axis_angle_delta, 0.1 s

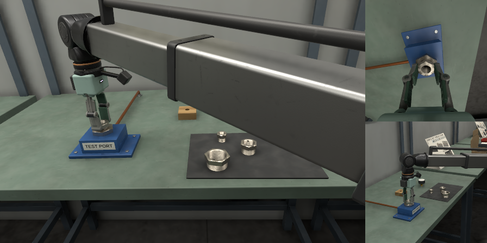R 715 -586 83, 0 0 -100, 14 99 0, 37. Base. Camera 443 -16 354, 8 -89 -44, -100 -6 -6

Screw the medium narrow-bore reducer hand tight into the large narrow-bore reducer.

rotation: 0.00 0.00 -1.00 3.1; gripper: 5.1
base: 0.0 0.0 0.0
